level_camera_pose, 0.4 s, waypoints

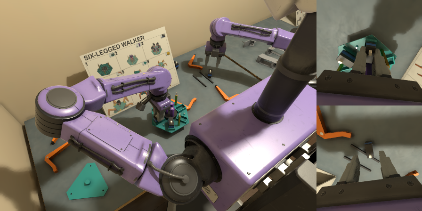R 272 663 839, 1 100 0, 98 0 -21, 46. L -10 659 498, 0 100 -1, -55 0 84, 19. Base. Camera 745, -1 77 64, 100 2 0
R568666460501600500598500479046 L498665374500600499445500584019 B500500500

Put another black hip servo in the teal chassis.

L498668374500600499445500584009
